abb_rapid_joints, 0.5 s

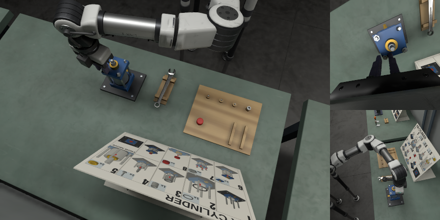R joints -19 101 81 91 79 98 115, 716 -253 143, 0 0 -100, 16 99 0, 20. Torso joints 605. Base. Camera 970 97 747, -29 -16 -94, -35 94 -5
MoveAbsJ [-18.7,100.8,81.4,91.2,78.8,98.0,115.1], vmax, fine, tool0;
g_MoveTo 20.0;
Set_torso [605.4];
Set_base [0.0,0.0,0.0];

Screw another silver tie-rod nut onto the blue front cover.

MoveAbsJ [-19.2,104.7,85.0,91.4,75.3,94.3,53.1], vmax, fine, tool0;
